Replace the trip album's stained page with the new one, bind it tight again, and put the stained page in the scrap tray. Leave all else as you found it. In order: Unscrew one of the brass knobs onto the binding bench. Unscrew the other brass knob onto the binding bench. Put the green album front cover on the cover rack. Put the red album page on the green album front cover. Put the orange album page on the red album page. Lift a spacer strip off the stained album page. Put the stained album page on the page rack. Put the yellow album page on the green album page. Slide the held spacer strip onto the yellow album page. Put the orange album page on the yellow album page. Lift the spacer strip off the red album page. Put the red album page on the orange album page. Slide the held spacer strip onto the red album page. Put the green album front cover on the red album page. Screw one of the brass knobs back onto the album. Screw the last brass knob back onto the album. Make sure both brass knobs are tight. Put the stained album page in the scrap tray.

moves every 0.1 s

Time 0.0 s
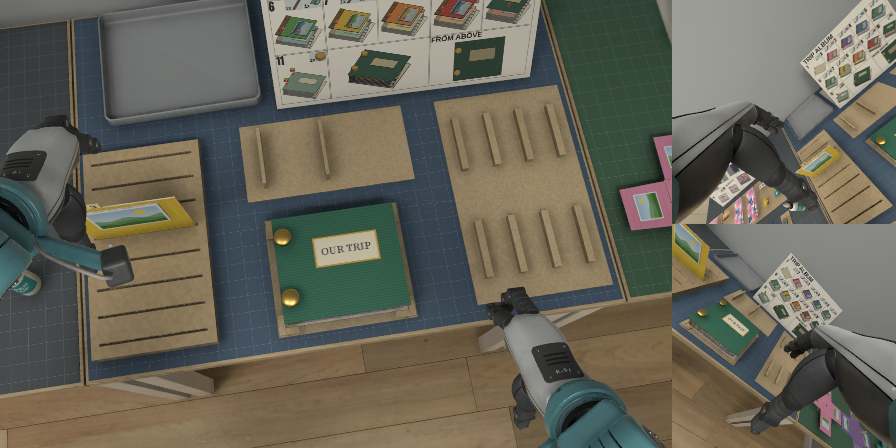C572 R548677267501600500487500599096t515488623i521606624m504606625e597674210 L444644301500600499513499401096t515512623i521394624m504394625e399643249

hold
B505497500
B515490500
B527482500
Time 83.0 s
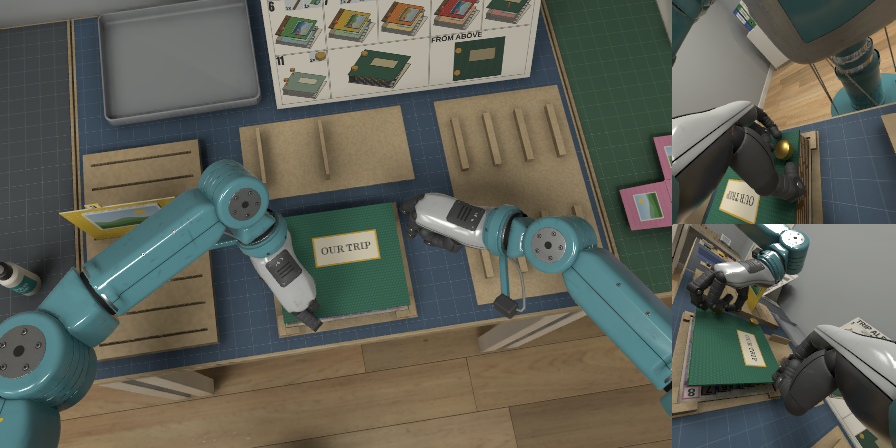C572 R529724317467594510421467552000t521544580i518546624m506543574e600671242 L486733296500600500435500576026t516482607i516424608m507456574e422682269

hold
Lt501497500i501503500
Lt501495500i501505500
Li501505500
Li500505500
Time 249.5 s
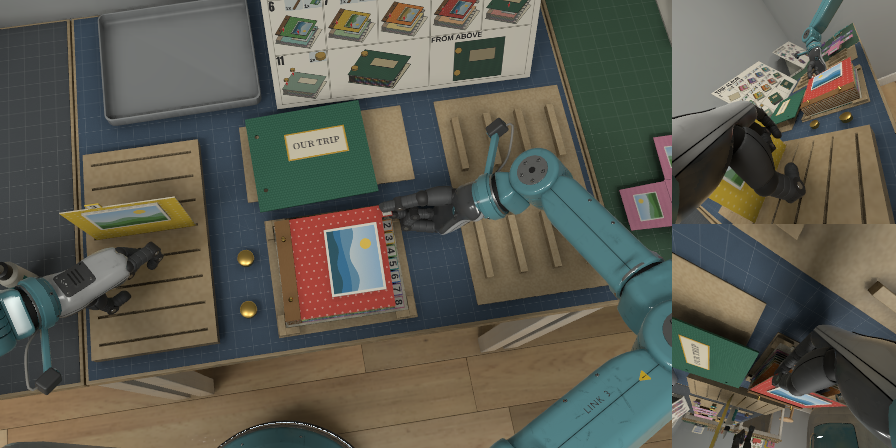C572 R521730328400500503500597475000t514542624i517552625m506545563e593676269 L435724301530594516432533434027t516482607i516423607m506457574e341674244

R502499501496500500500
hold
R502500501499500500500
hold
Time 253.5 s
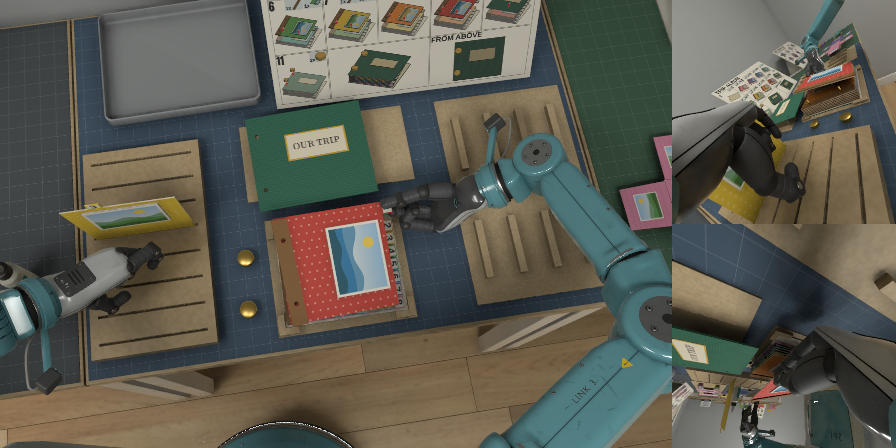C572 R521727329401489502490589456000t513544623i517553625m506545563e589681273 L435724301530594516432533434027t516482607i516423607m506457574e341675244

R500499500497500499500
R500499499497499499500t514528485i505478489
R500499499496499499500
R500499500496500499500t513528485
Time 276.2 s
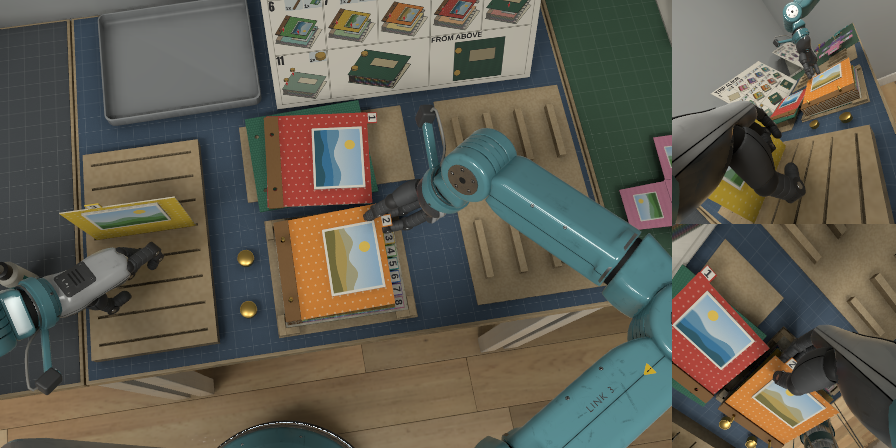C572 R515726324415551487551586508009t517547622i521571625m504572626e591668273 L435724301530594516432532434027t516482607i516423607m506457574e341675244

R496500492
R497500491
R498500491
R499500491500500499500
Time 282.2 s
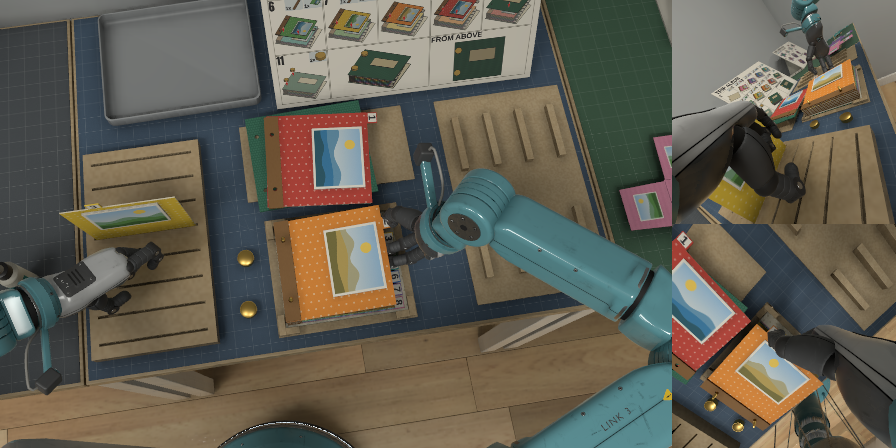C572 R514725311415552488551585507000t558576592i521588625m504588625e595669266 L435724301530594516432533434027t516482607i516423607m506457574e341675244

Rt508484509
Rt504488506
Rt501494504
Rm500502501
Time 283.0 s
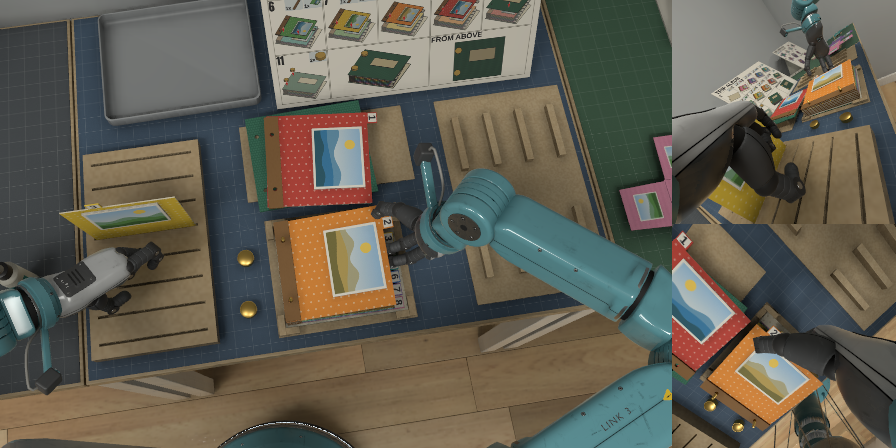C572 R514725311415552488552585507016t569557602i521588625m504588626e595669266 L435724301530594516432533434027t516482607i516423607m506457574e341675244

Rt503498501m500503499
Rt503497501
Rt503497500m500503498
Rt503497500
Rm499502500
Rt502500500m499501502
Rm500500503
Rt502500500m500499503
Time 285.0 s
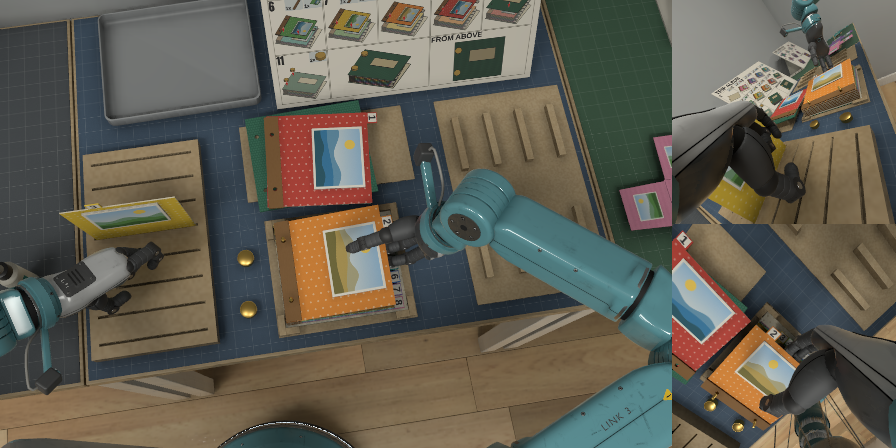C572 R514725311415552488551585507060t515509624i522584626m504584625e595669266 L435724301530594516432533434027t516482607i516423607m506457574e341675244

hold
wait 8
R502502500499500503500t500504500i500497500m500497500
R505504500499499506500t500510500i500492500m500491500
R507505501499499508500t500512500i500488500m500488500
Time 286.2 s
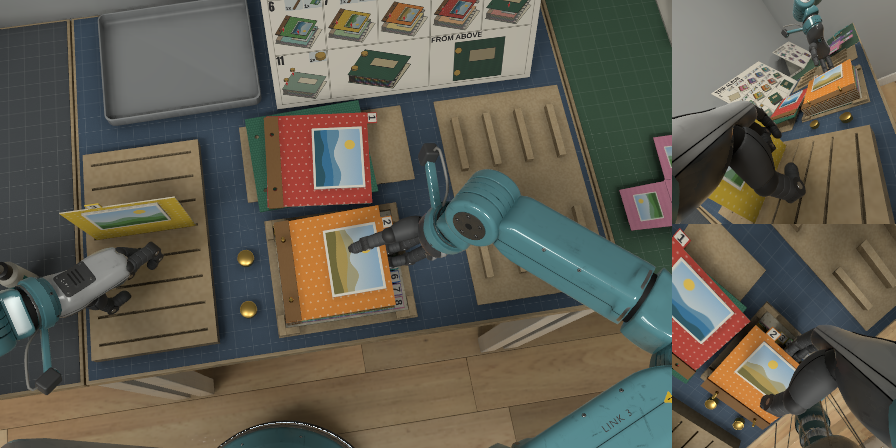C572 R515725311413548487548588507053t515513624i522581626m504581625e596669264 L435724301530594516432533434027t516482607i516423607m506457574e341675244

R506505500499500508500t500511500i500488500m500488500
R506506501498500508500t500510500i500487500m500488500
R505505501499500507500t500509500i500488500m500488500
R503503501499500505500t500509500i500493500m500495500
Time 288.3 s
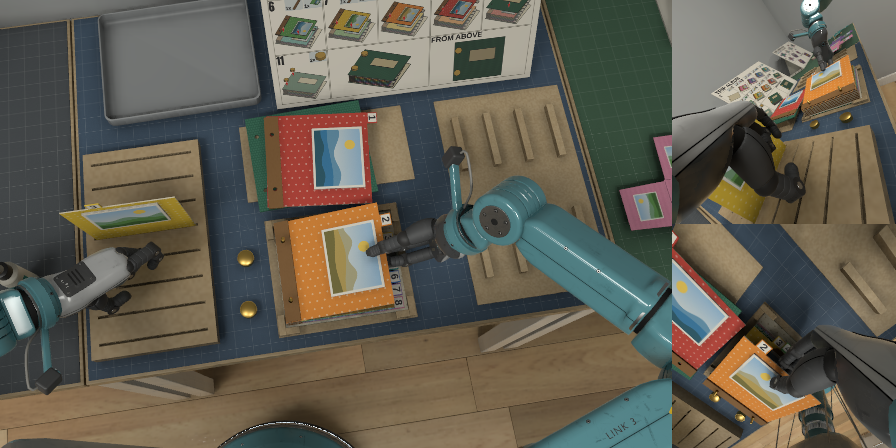C572 R517728311408536486536593505003t515538625i521556626m504556626e598671260 L435724301530594516432533434027t516482607i516423607m506457574e341675244

Rt500502500i500494500m500497500
Rt501514494i499491496m500496497
Rt504530485i498481490m501491494
Rt507543473i498473483m501486492
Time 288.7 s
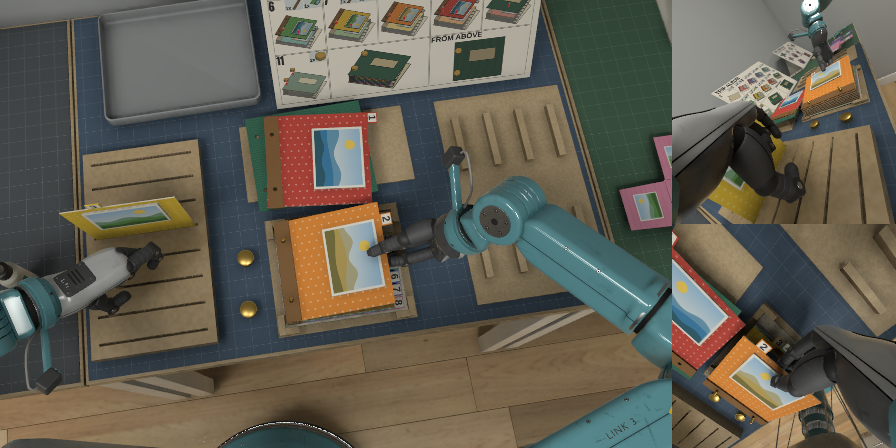C572 R517727311408536486536593505000t516540624i523554626m504555625e598671260 L435724301530594516432533434027t516482607i516423607m506457574e341675244

Rt506541474m501486492
Rt505541474m501485492
Rt506540475i496472484
hold
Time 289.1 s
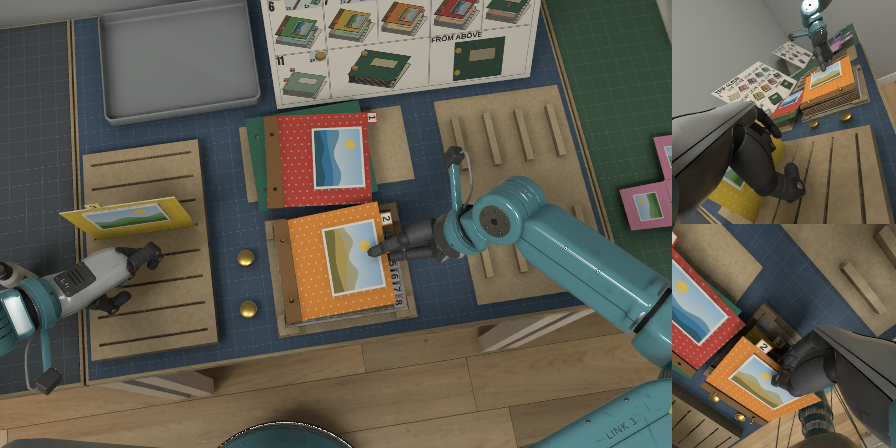C572 R517728311408536486536593505000t515542624i522554625m509555625e598671260 L435724301530594516432533434027t516482607i516423607m506457574e341675244

hold
R500500500500500501500m496484491
R500500501499500502500
R501500501499500502500
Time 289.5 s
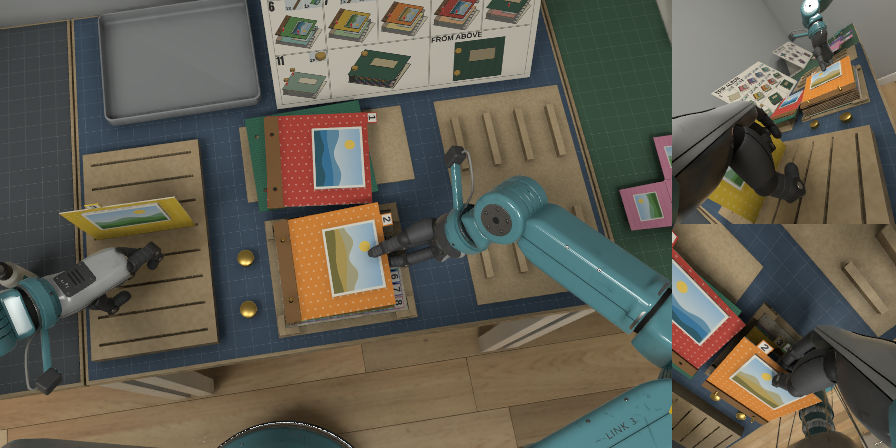C572 R517727311407534486534594504000t514542624i522554625m503555625e598671260 L435724301530594516432533434027t516482607i516423607m506457574e341675244

R501500500498500502500
R500501500498500502500
R500501500499500503500
R500501500499500503500
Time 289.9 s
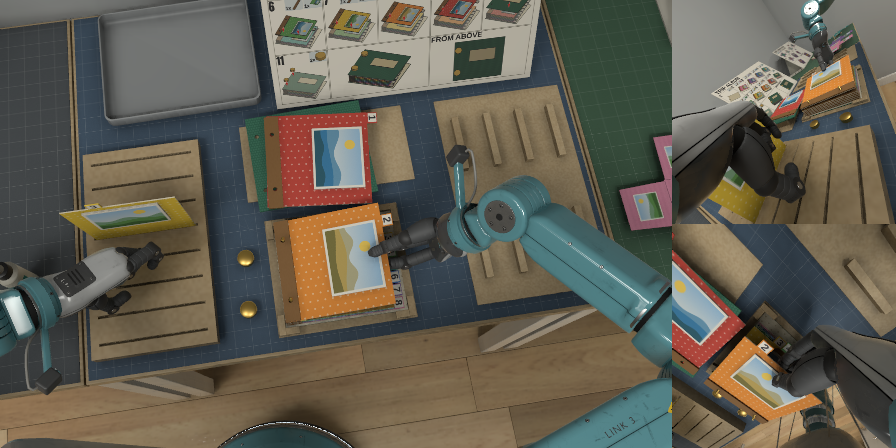C572 R517728311406531485531595502000t514542624i522554625m502555625e598672260 L435724301530594516432533434027t516482607i516423607m506457574e341675244

R501501500499500502500
R500500500
hold
hold
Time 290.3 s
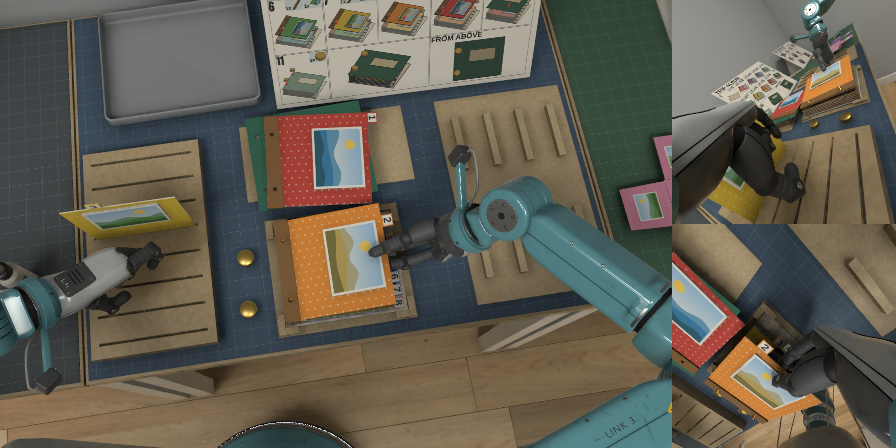C572 R517728311406530485530595502000t514542624i522554625m502555625e598672260 L435724301530594516432533434027t516482607i516423607m506457574e341675244

hold
R500500501500500501500
R500500501500500503500t509540475i497471483
R500500501500499503500
R501500500500500503500
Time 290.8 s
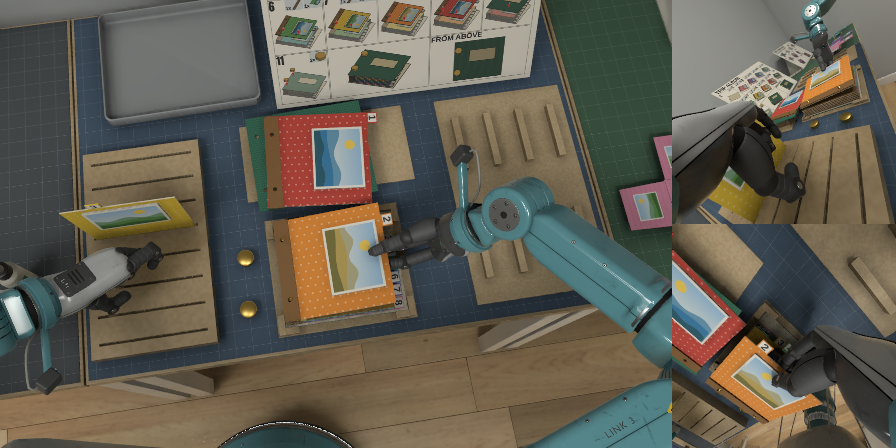C572 R517728312405527485527596502000t515541624i521554625m502554625e598672260 L435724301530594516432533434027t516482607i516423607m506457574e341675244

R501500500500500503500
R500500500499500503500
R500499500499500503500
R501499500499500504500
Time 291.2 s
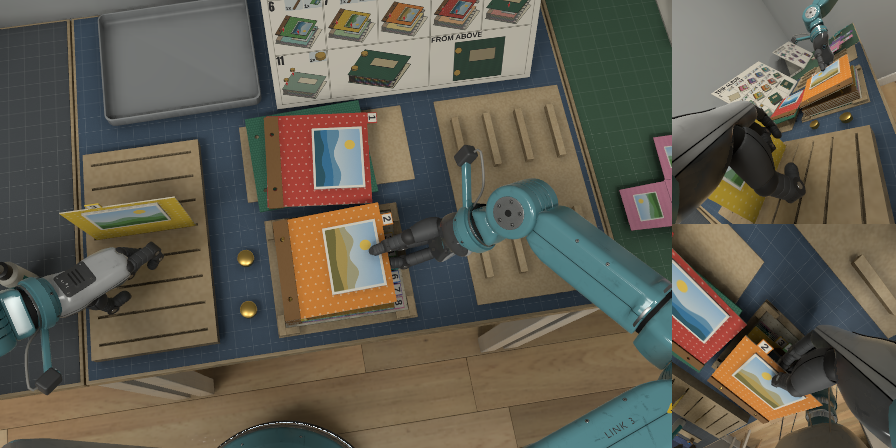C572 R518727312404523485523597501000t515541624i521554625m502554625e598673260 L435724301530594516432533434027t516482607i516423607m506457574e341675244

R501500500500500504500
R501500500500500503500
R501500500500500503500
R500499500500500503500
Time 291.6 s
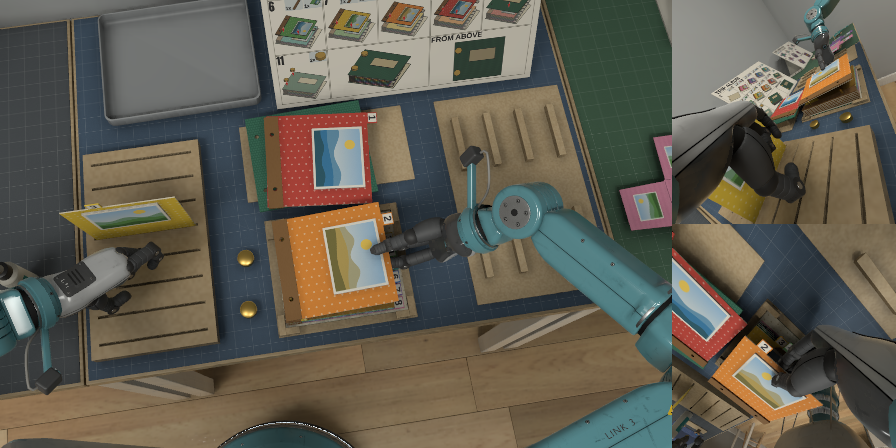C572 R518727312403518485518598501000t515541624i521554625m502554625e598673259 L435724301530594516432533434027t516482607i516423607m506457574e341675244

R500499500500500503500
R500499501499500503500
hold
hold
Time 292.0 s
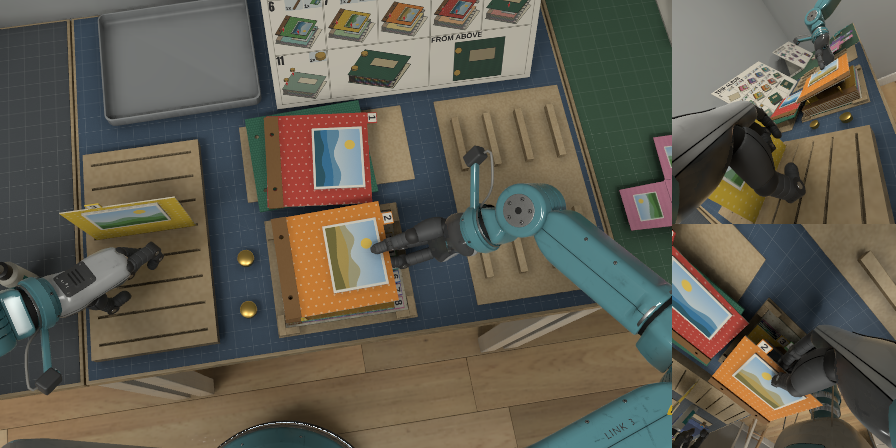C572 R518727312402514484514599500000t515541624i521554625m502554625e598673259 L435724301530594516432533434027t516482607i516423607m506457574e341675244

hold
R502499500500500501500
R504498501501500501500
R507497503501500501500
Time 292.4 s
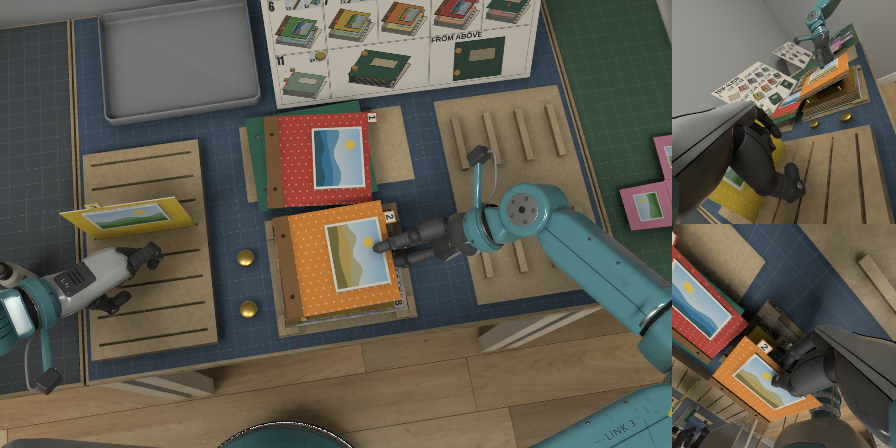C572 R519726312402513485513599501000t515541624i521554625m502554625e599673259 L435724301530594516432533434027t516482607i516423607m506457574e341675244

R509497505501501502500
R510497509501501502500
R509498513502501502500
R506499517502501501500e496497508
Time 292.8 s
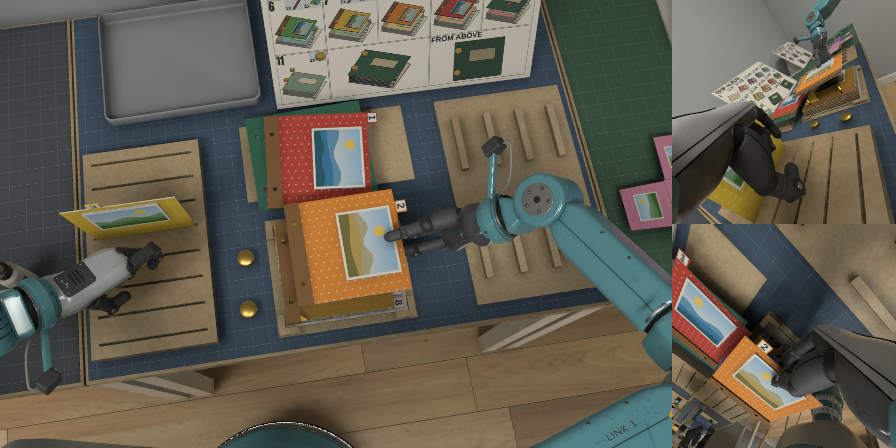C572 R523725317402511486511599503000t515541624i521554625m502554625e599673258 L435724301530594516432533434027t516482607i516423607m506457574e341675244

R504500519
R502500520501501500500
R501501520
R500499521501502501500t507540475i498470482
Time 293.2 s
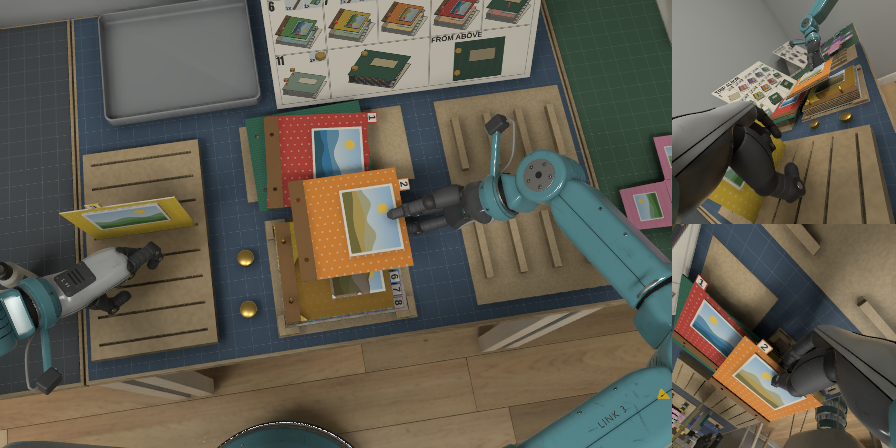C572 R524725325401511487510599504000t515541624i521554625m502554625e596673264 L435724301530594516432532434027t516482607i516423607m506457574e341675244

R498499521
R497500520501501500500
R496500520500501499500
R496501520
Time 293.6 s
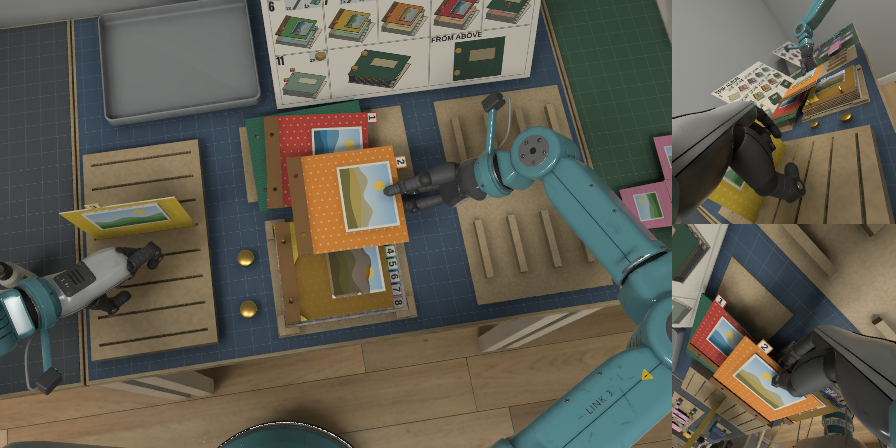C572 R523725334401511489511599504000t515541624i520554625m502554625e592674270 L435724301530594516432533434027t516482607i516423607m506457574e341674244

R496501520500501499500
R497502520500502499500
R497502520
R497503520
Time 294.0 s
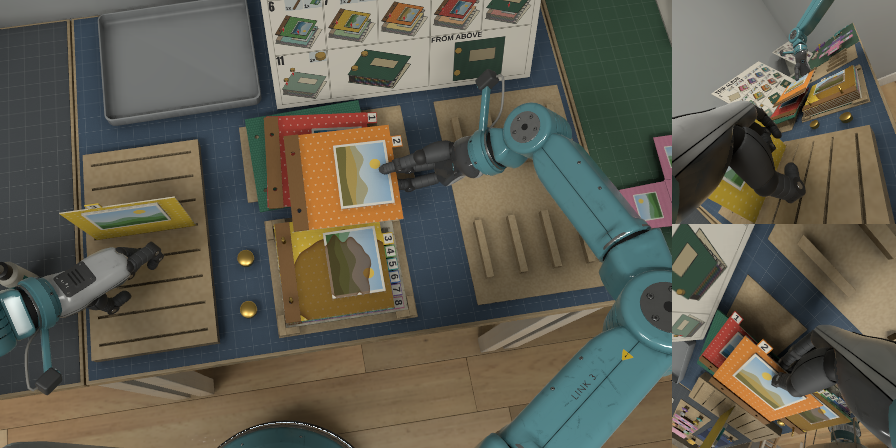C572 R521726343401512491512599504000t515541624i520554625m502554625e587676277 L435724301530594516432533434027t516482607i516423607m506457574e341674244

R496503520501501499500
R496504518501501498500e487499515
R497505516501501498500
R498506514500501498500
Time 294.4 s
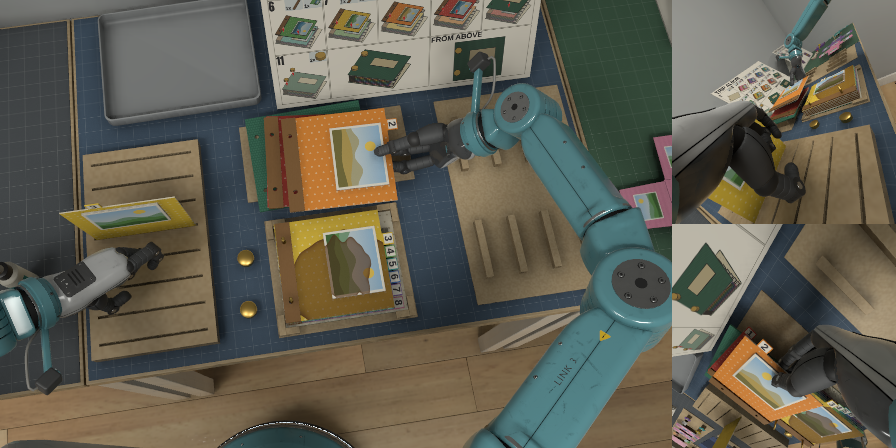C572 R520728350401514492514599505000t515541624i520554625m502554625e581676283 L435724301530594516432532434027t516482607i516423607m506457574e341675244

R498506511500501498500
R499504508
R500503506500500499500
R499502504500500499500
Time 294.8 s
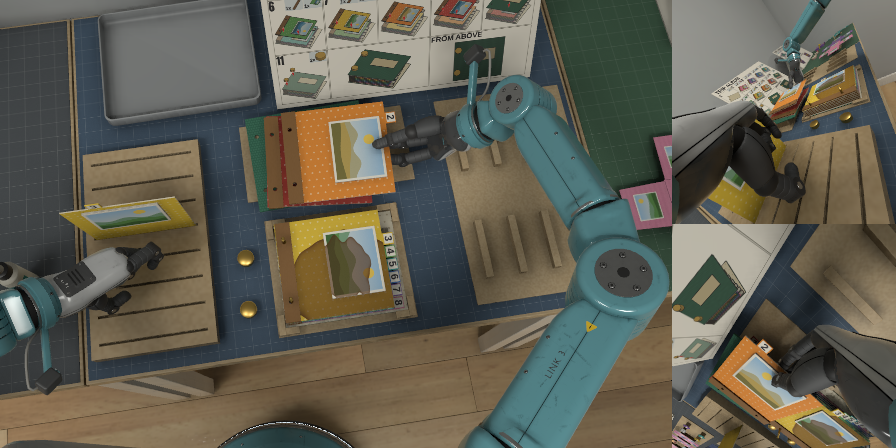C572 R520729353402516492516599504000t515541624i520554625m502554625e578677286 L435724301530594516432533434027t516482607i516423607m506457574e341675244

hold
hold
Rt507539476m503484491
hold
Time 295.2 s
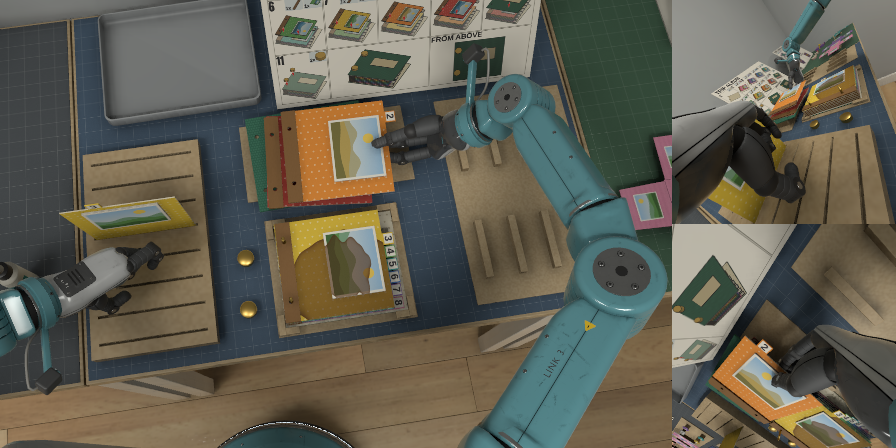C572 R520730354402517492516599504000t515541624i521554625m504554625e577677287 L435724301530594516432533434027t516482607i516423607m506457574e341675244

hold
R500501500m500486493
R501503500500500499500
R501505500
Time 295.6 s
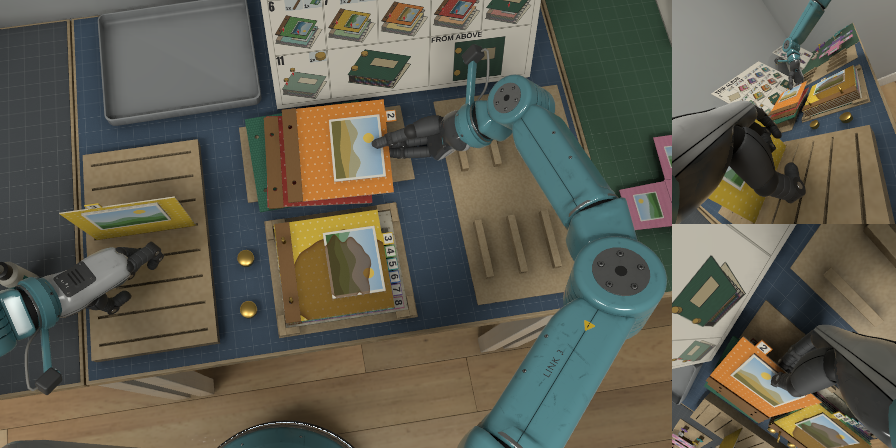C572 R520731354402517492517598504000t515541624i521553625m509554625e577677287 L435724301530594516432533434027t516482607i516423607m506457574e341675244

R500504500501500498500m496488493
R500503500
R500502500m497486493
Rm500485491
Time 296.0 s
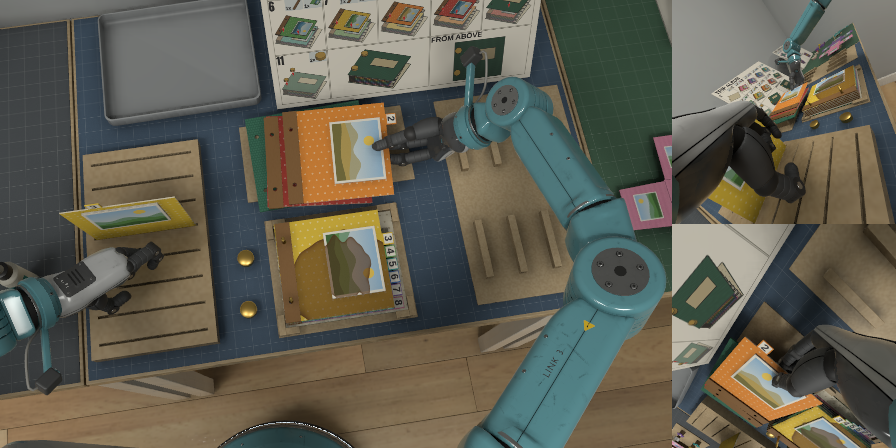C572 R520732354402519492518598505000t514541624i520554625m503554625e577678287 L435724301530594516432533434027t516482607i516423607m506457574e341675244

hold
hold
Rm496487493
Rt506537478i498472484m496488494
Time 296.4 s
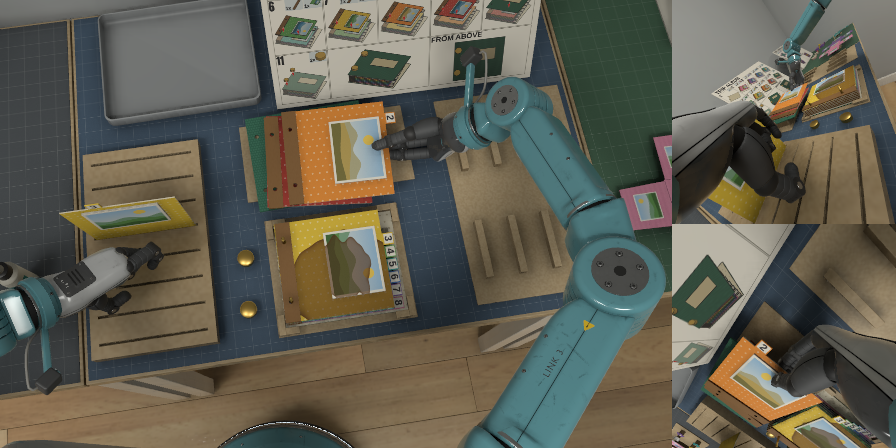C572 R520732354402519492518598505000t515541624i521554625m506555625e577678287 L435724301530594516432533434027t516482607i516423607m506457574e341675244

Rt505531484i498476487m497490495
R500500500500500499500t505524489i499481491m499491496
R500500500500500498500t505519493i499484493m499493497
R500500500500500496500t504516494i499486494
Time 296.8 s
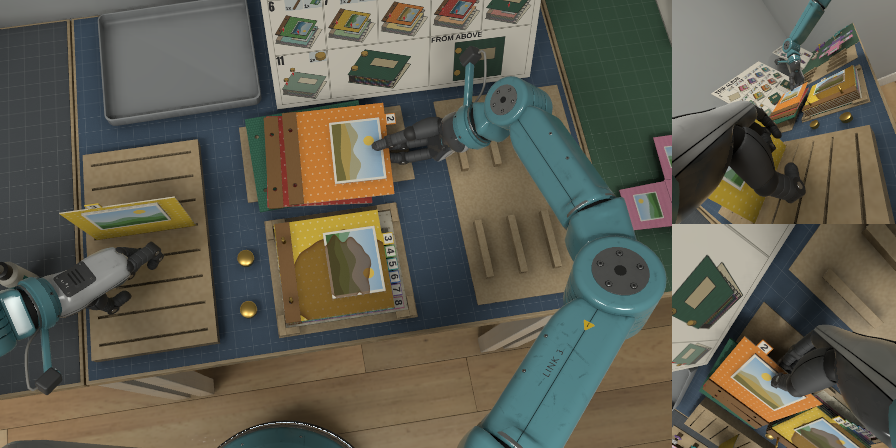C572 R520732354402521492520598505000t515540624i521554625m505554625e577677287 L435724301530594516432533434027t516482607i516423607m506457574e341675244

R500499500500500494500t504515494i499487494m500494497
R500499500500500493500t503514495i498488495m500496498
R499499500499500492500t503512496i499490496
R499499500499500492500i500491496
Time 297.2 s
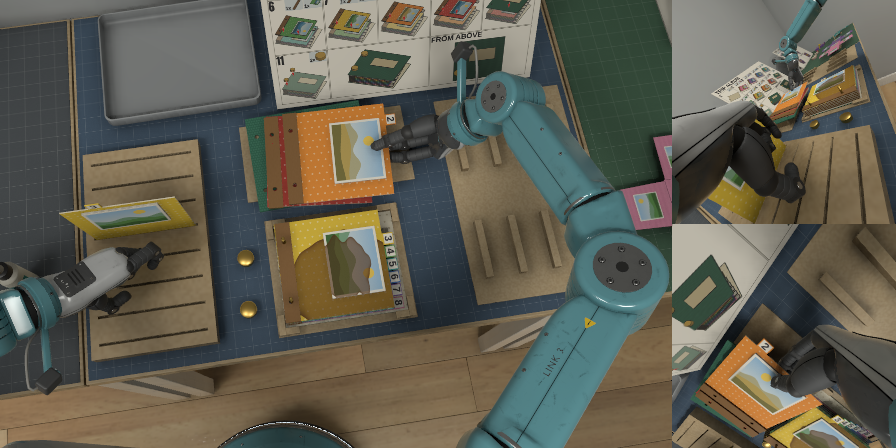C572 R520732354405531492531595504000t515540624i520554625m505555625e577675287 L435724301530594516432533434027t516482607i516423607m506457574e341675244

R499500500500500492500t504511496
R500501500500501491500
R500501500500501491500t503510497
R500501500500500492500i500491497
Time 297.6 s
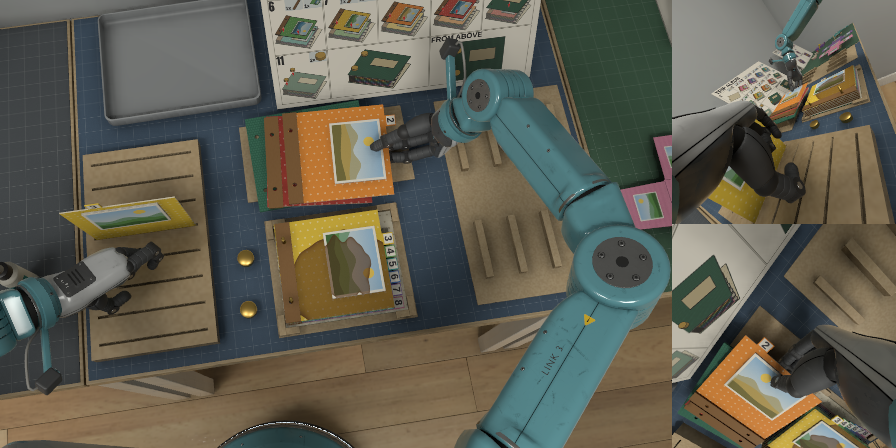C572 R520733354410542493542591504000t515540624i520555625m505555626e576672288 L435724301530594516432533434027t516482607i516423607m506457574e341675244

R499501500500500493500
R500501500500500495500
R500501500t503509497
R500500500500500499500
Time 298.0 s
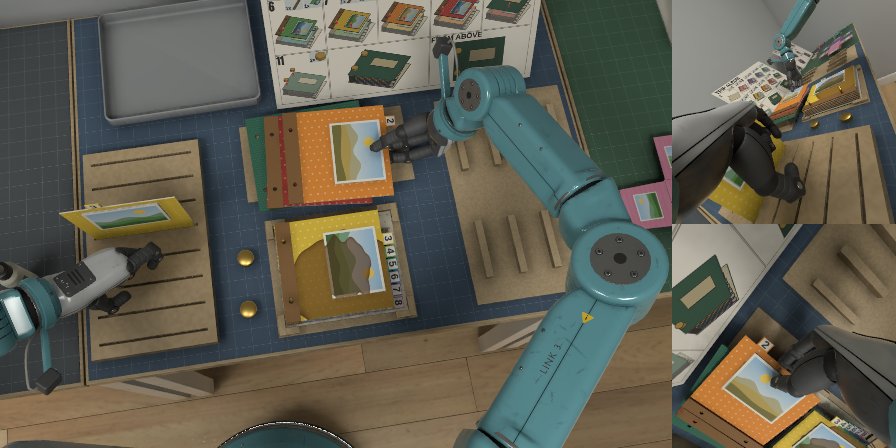C572 R520733354412547493547588504001t515540624i521555626m505555626e575670289 L435724301530594516432533434027t516482607i516423607m506457574e341675244

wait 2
Rt502505499i500495498m500498499
Rt500501500i500501500m500500501
Rt500499500m500501500
Rt500498500i500501500m500501500
Rt500497500i500501500m500502499
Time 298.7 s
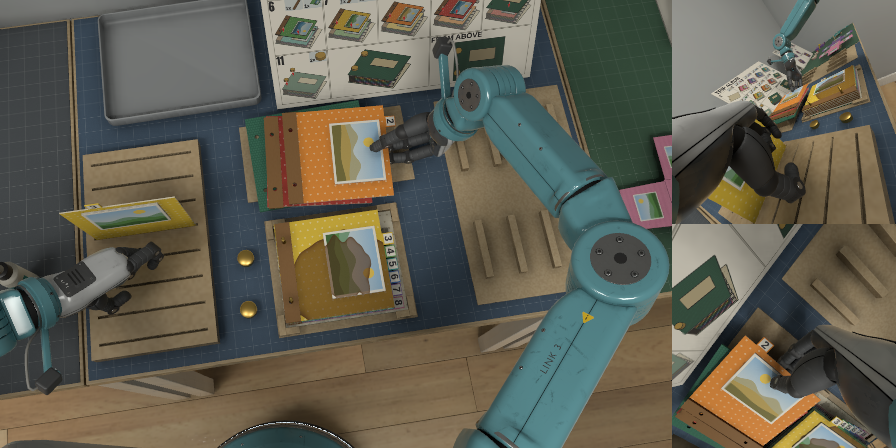C572 R520733354412547493547588504004t515538624i521557626m505557627e575670289 L435724301530594516432533434027t516482607i516423607m506457574e341675244

Rt500497500i500502500m500503499
Rt500495499i500504499m500504499
Rt500497500m500502500
Ri500502500m499501500
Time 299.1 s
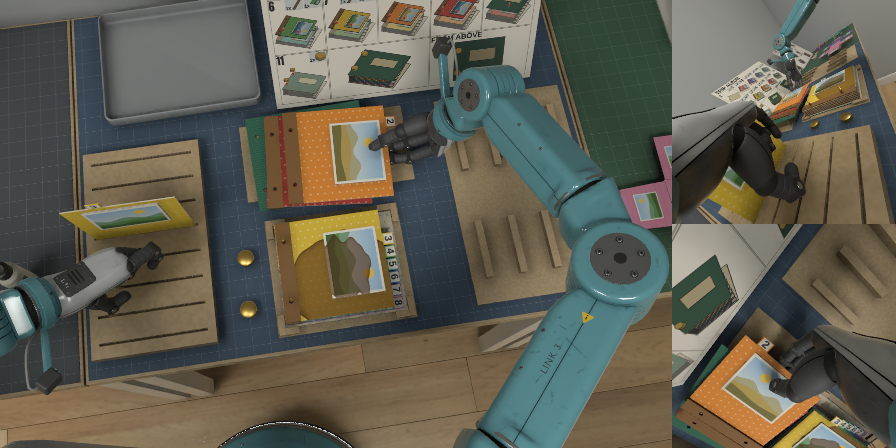C572 R520733354412547493547588504012t515534624i521560625m505561626e575670289 L435724301530594516432533434027t516482607i516423607m506457574e341675244

hold
hold
hold
R503501501t500498500i500502500m500502500 L503499500500501501500t500497500i500503500
R506501501t500496500i500504500m500504500 L507498500500503501500t500497499
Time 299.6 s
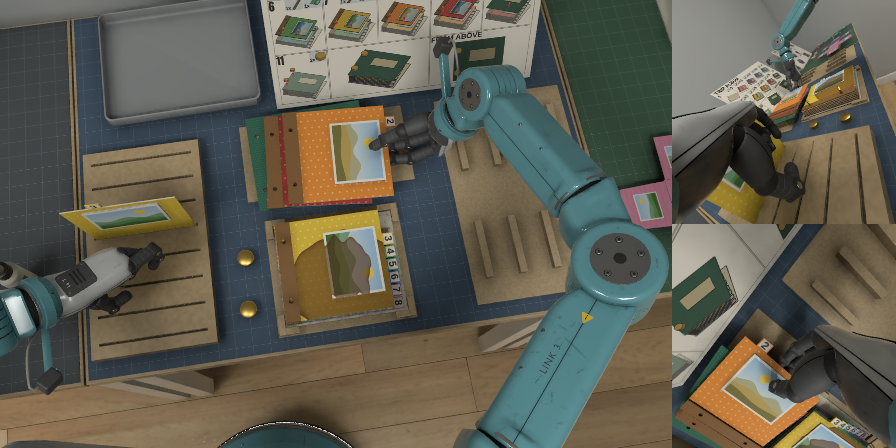C572 R521733354412547493547588504014t515532624i521562626m504562626e575670289 L436723301529594515431532435025t516481607i516425607m506457574e341675245

R510501501e501497499 L512497501500504502500t501490498i501509498m500500498
R513499500 L515496501499505503500t500499500i500502500m500499500
R513498494500500497500 L519496501499507504500t501493498i501508497m500500498
R510498487500499495500 L523496502499508505500t500503501i499497501m500500501
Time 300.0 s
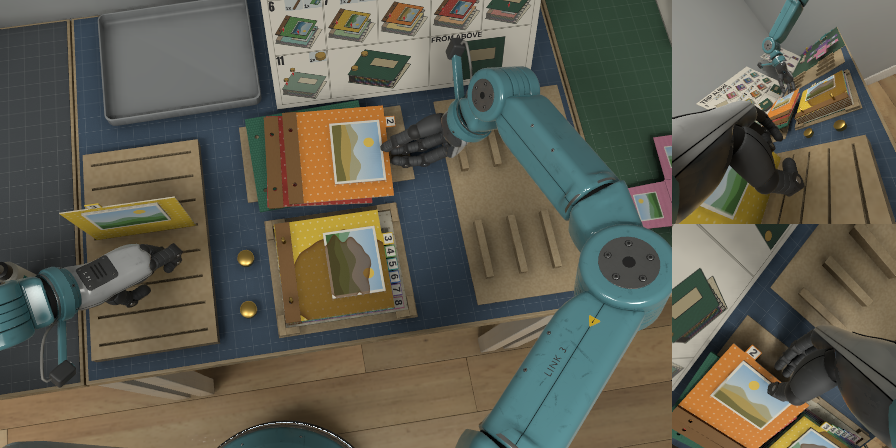C572 R525733353413549493549587504020t515529624i521565626m504565626e577669288 L442722301527596513426529440018t516476606i517430607m506456573e345672252

R506497481500498494500 L524496502499509505500
R504498477500498495500 L524497502499509505500i499495502
R504499476501499495500 L525498503499509505500
R504500477501499495500 L525499504499509505500t500501500
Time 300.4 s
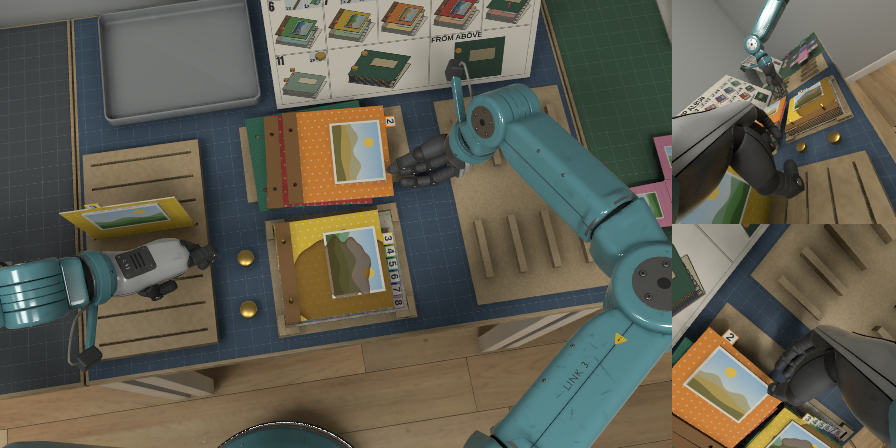C572 R528732343418556492556583506020t515529624i521565626m504565626e583666282 L454721302520598507415521451022t516479607i516427608m506456574e353668264

R503500477500498496500 L525498504500510505500e526486526
R501501477500498497500e510496488 L525499504499510505500
R500501477500498497500 L526499505499509505500
R499501477500498497500 L526499504500509505500
